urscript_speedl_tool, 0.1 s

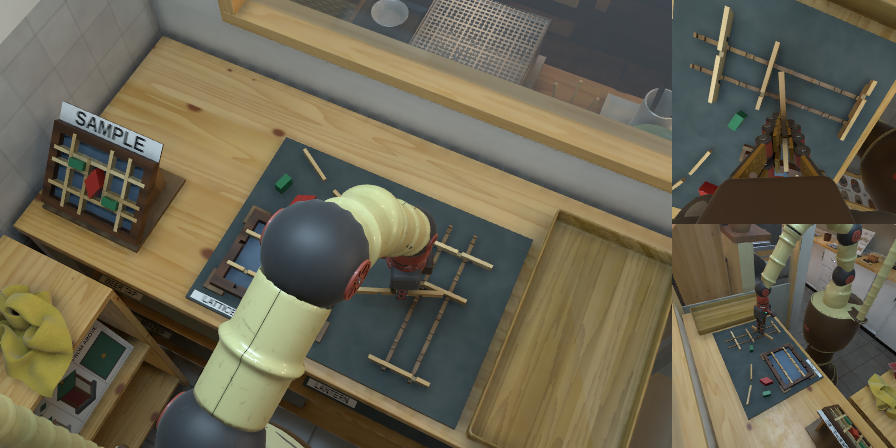R 106 1257 492, 2 100 4, -7 4 -100, 7. Camera 1352, -1 89 45, 100 2 0

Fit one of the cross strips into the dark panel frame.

speedl(in_tool([-0.213, -0.098, -0.003, 0.12, -0.08, -1.66]), a=5)
rq_move(254)
